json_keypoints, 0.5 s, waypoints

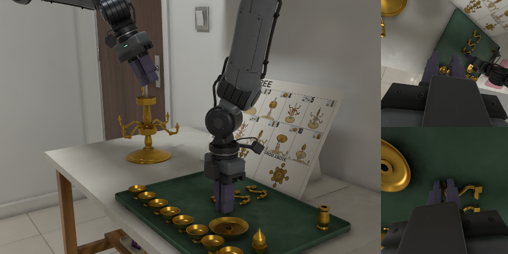R 243 -272 18, 0 0 -100, 24 97 0, 12. L 311 47 283, 22 -35 -91, 10 -92 38, 24. Base. Camera -497 -855 450, 71 66 -25, 67 -74 -2
{"right": {"points": [243.3, -272.2, 138.1, 239.4, -287.6, 18.1, 247.1, -256.8, 18.1]}, "left": {"points": [283.8, 88.7, 392.5, 312.9, 26.6, 291.5, 308.6, 67.2, 274.9]}, "base": [0.0, 0.0, 0.000]}

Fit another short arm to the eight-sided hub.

{"right": {"points": [243.5, -272.3, 148.7, 241.1, -281.9, 28.7, 245.9, -262.5, 28.7]}}
